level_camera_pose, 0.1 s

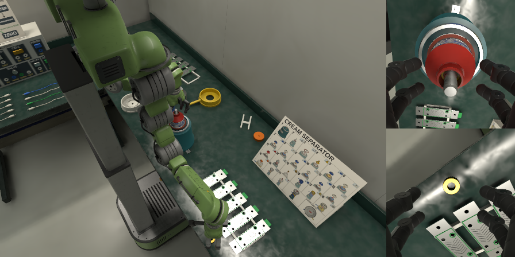R 54 1053 316, 0 100 0, 1 0 100, 74, tips 19 -45 146, 18 45 146, -18 45 146, -18 -45 147. L -105 915 861, 0 100 -1, 77 1 64, 72, tips 18 44 145, 18 -44 144, -18 -44 144, -18 44 144. Base. Camera 1919, -2 77 64, 100 2 0
R513763329500600500501500600074t500500500i500500500m500500500r500500500 L474729465500600499577501564072t500500500i500500500m500500500r500500500 B500500500

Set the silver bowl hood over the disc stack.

R513763329500600500501500600075i500501500m500501500r500499500 L474723465500600500577501564097t500514502i500487502m500486502r500514502
